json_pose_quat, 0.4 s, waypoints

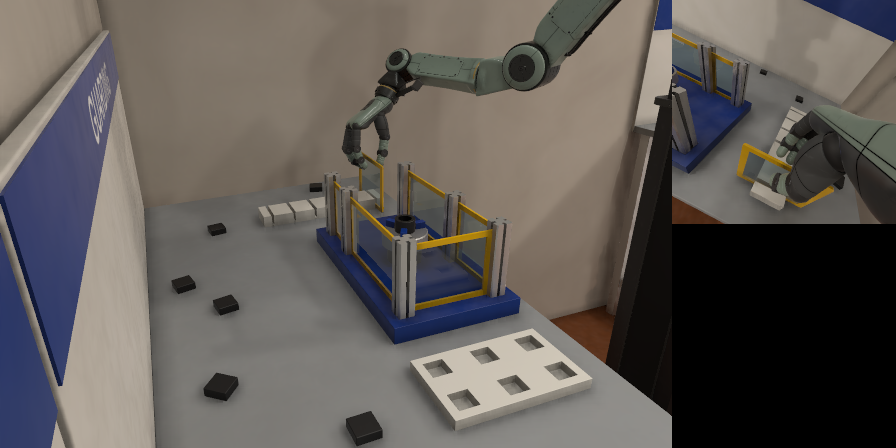R 520 -385 122, -3 24 -97, 99 10 0, 26, tips 19 33 149, 27 79 150, 5 79 150, -16 80 145. Base. Camera 900 873 532, -20 -89 -41, -97 23 -4
{"arm": {"position": [0.520, -0.385, 0.122], "rotation": [0.093, -0.664, -0.737, -0.081], "gripper": 0.026, "thumb": [0.019, 0.033, 0.149], "index": [0.027, 0.079, 0.150], "middle": [0.005, 0.079, 0.150], "ring": [-0.016, 0.080, 0.145]}, "base": [0.000, 0.000, 0.000]}

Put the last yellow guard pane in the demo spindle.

{"arm": {"position": [0.520, -0.385, 0.115], "rotation": [0.092, -0.664, -0.737, -0.080], "gripper": 0.027}}
